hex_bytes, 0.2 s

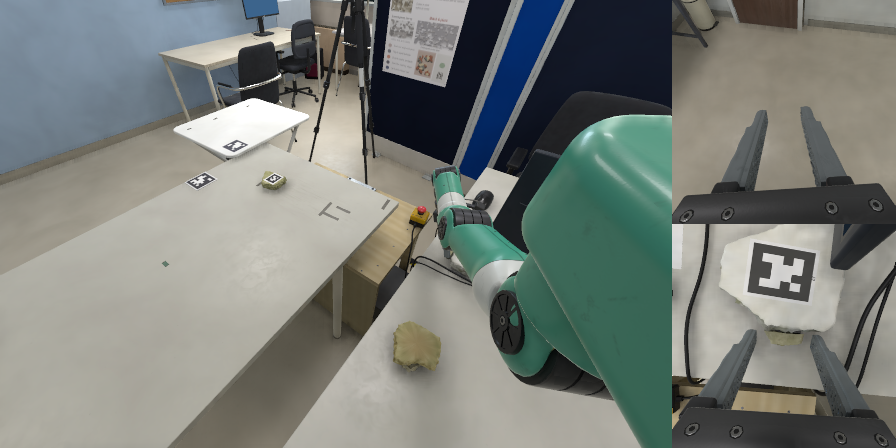R 367 651 547, 28 93 -22, -61 0 -80, 62. L -242 368 -819, -25 64 -72, -94 0 33, 37. Base. Head -86 45. Camera 688, 0 71 71, 100 0 0

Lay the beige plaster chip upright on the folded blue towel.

7EF8038968008008003A4800800800800800800889800800800800800
